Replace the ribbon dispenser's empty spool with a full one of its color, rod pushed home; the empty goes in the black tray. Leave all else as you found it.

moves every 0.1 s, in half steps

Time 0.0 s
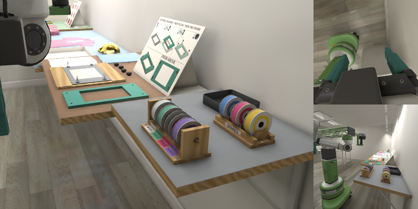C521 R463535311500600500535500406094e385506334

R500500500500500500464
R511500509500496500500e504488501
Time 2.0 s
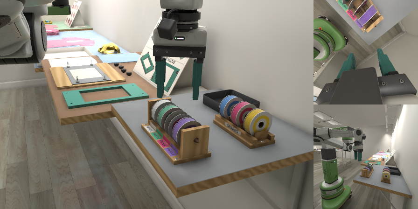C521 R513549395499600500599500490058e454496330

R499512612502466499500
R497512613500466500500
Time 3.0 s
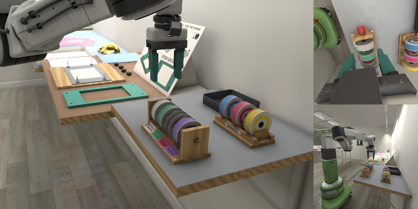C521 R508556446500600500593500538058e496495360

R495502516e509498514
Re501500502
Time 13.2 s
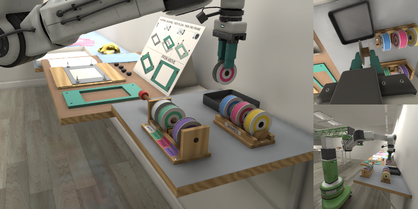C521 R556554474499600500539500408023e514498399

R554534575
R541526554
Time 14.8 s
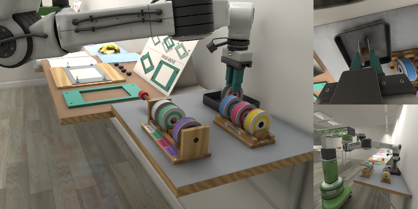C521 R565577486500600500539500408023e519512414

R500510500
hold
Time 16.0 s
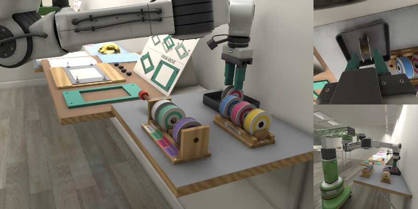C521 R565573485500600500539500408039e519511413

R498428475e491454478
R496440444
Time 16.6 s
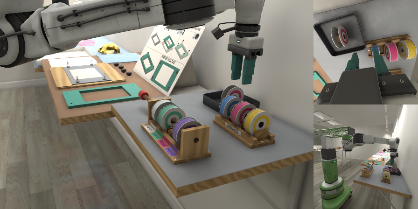C521 R564563461500600500539500408039e515503393

R496502398e473494416
R495500407e471496423
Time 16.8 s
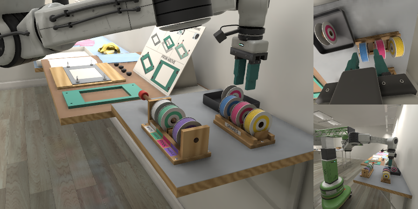C521 R564563450500600500539500408039e512503384

R497498419
R498498442
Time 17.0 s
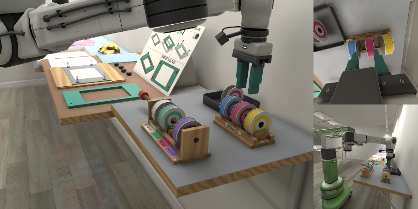C521 R563563442500600500539500408039e509502377

R498500463
R499500484
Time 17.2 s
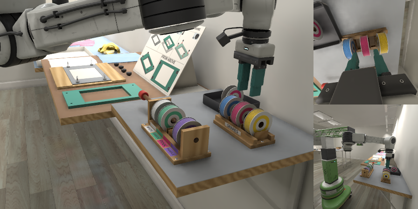C521 R563563439500600500539500408039e507502374

R500500494
hold
hold
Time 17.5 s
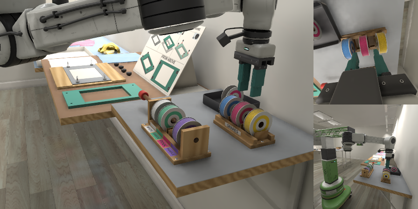C521 R563563439500600500539500408039e507503374

R498514501
R497530503500498500500
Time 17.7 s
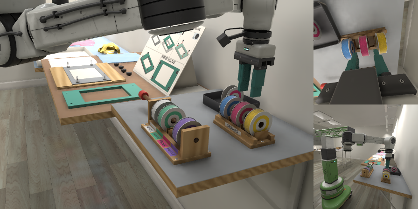C521 R563564439500600500539500408039e507503374

R497542503
R495542504e504518499
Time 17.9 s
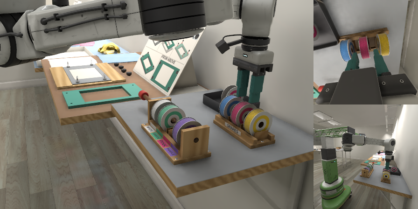C521 R563568439499600500540500408039e508506374

R496536501e501512497
R496526501
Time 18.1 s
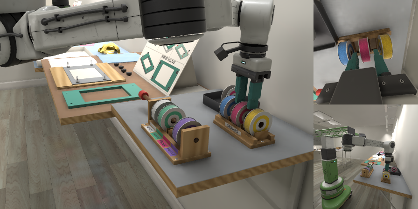C521 R562573440499600500540500408039e508507373

R498514501
R500504500
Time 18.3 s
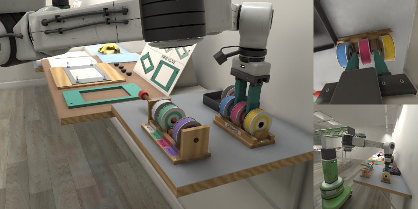C521 R562574440499600500540500408039e508508373

hold
R500498500500498500474
hold
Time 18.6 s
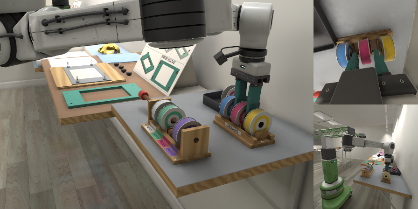C521 R562574440500600500541500409039e508508373

hold
hold
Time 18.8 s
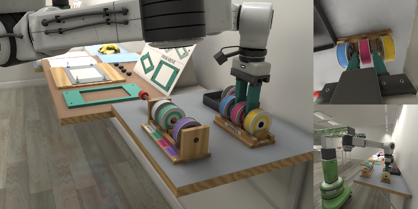C521 R562574440500600500541500409030e508508373

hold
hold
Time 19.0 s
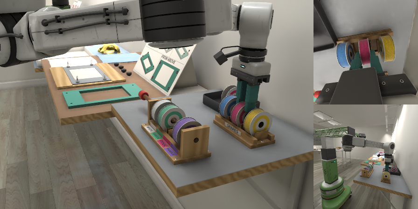C521 R562574440500600500541500409023e508508373

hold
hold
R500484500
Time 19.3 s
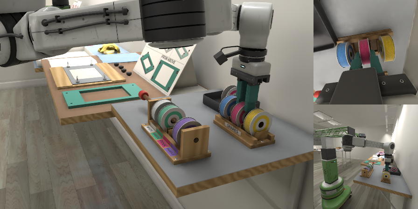C521 R562574440500600500541500409023e508508373

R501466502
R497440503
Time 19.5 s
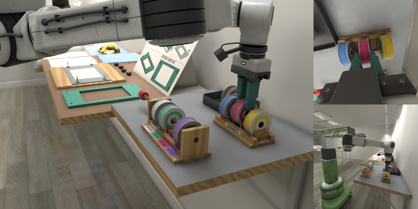C521 R562571440500600500541500409024e508507374

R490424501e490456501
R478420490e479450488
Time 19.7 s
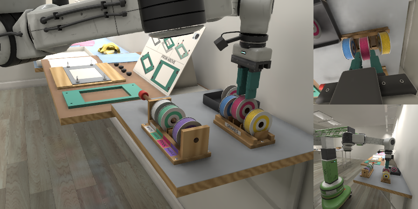C521 R562563440500600500541500409024e507502374

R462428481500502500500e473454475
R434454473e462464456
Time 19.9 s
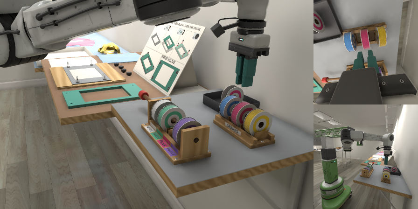C521 R558556438500600500540500409013e504497371

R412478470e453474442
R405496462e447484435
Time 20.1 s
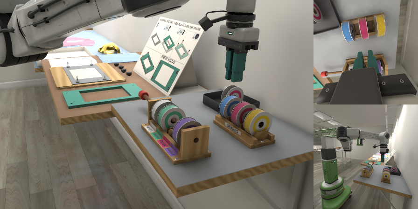C521 R549553435500600500540500408013e499494365

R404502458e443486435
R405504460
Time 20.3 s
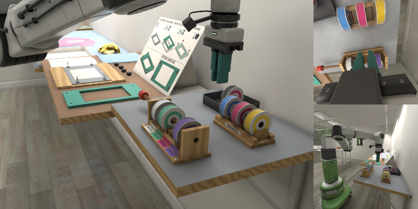C521 R539553431500600500540500408013e493493358

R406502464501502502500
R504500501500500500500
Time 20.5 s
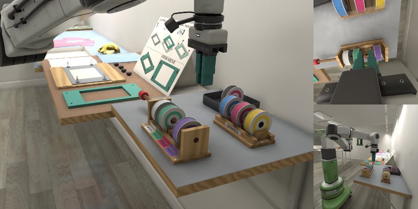C521 R529553427500600500540500408013e487492352

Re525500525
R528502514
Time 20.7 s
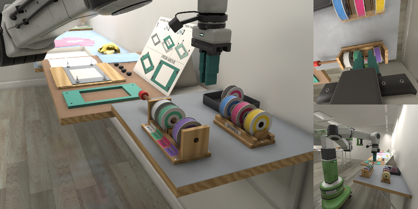C521 R535553429500600500540500408013e490492355

hold
hold
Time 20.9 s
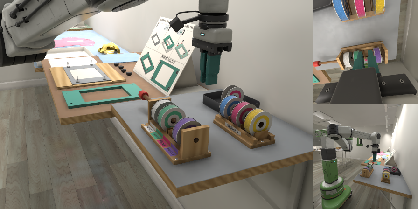C521 R534553429501600500540500408013e490492355

R520508508500500500526
R543514515
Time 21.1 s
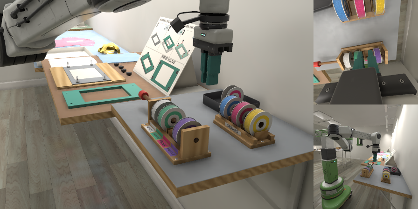C521 R536554429501600500540500408013e491492356

R572524527
R592530535500498500500
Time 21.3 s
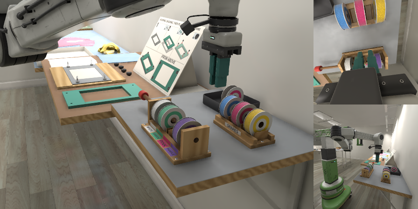C521 R543556432500600500540500408017e496495360

R595534540e557532565
R588532538e548526564
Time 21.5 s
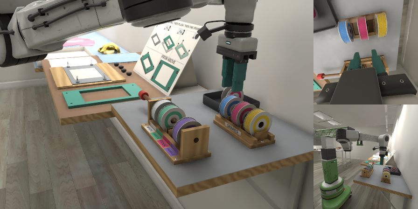C521 R553560436500600500541500409035e502499367

R566522527
R541514516
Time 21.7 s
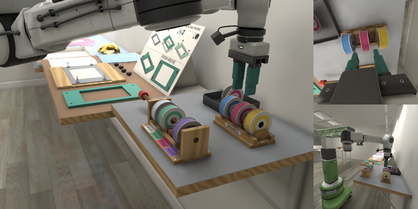C521 R561562439500600500541500409039e506501373

R519506506
R507502502
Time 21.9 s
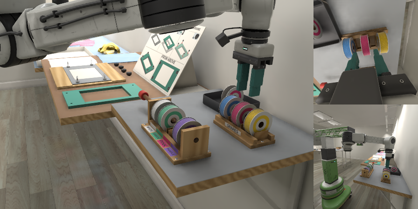C521 R563563440500600500541500409039e507502374

R502500499500500500500
hold
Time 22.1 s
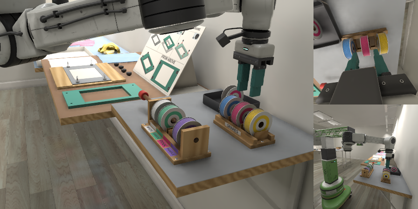C521 R563563440500600500541500409039e507502374

hold
R497512499
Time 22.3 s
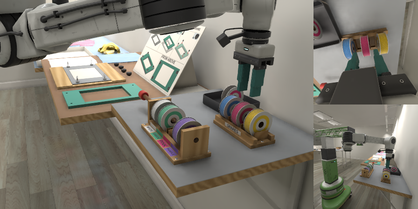C521 R563563440500600500541500409039e508502375

R496526499
R495540497
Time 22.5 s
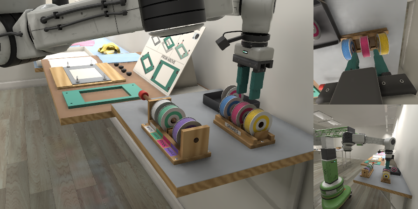C521 R563566440500600500541500409039e508504374

R497544497500502500500
R499538498
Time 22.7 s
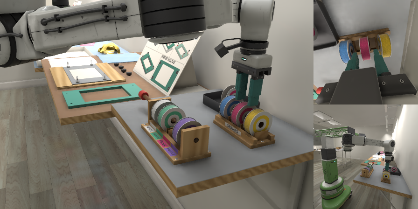C521 R563571439500600500540500409039e508507373

R500524500e503508501
R501510502
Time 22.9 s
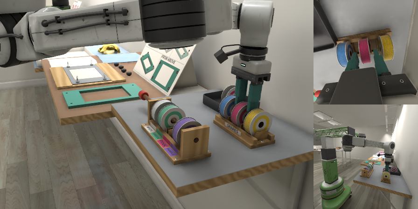C521 R563574440500600500540500408039e508508373

R500502500
hold
R499500498500500500474
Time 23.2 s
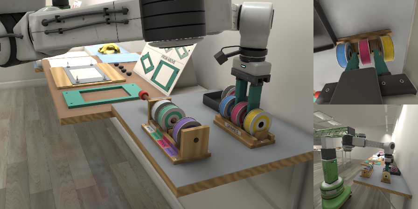C521 R563574440500600500540500408039e508508373

hold
hold
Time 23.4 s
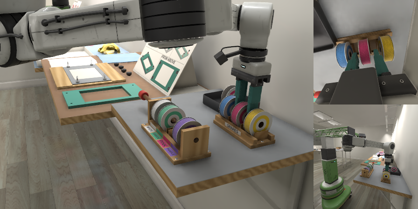C521 R563574439500600500540500408037e508508373

hold
hold
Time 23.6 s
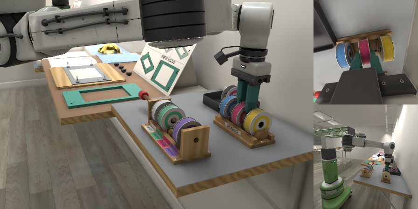C521 R563574439500600500540500408024e508508373

hold
hold
hold
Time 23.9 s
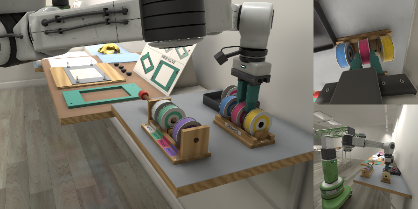C521 R563574439500600500540500408023e508508373

R500482500
R498458501
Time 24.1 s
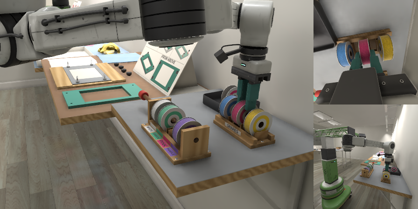C521 R563572439500600500540500408023e508508373

R497428499
R491408497e484448497
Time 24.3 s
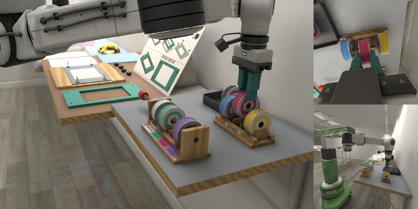C521 R562564439500600500540500408023e507504373

R461412485e472442480
R431434474e457452453
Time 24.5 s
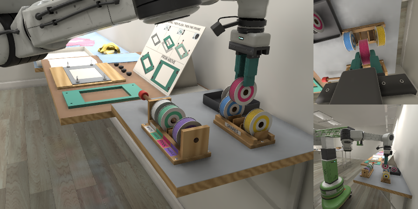C521 R557555437500600500540500408023e505498372

R408468465e447468435
R397492462e441476431
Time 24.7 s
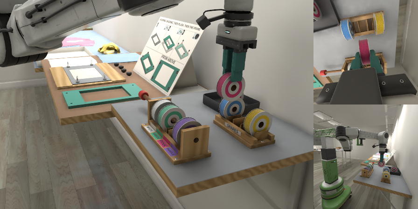C521 R547552434500600500540500408023e499494365

R388502459
R385500458501502502500e440508427
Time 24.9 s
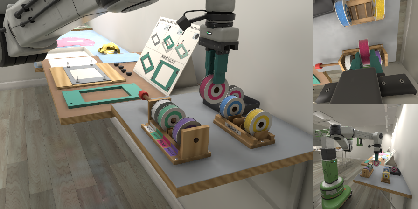C521 R535552429501600500540499408023e493492358

R393502462e446524431
R407504465e450520445
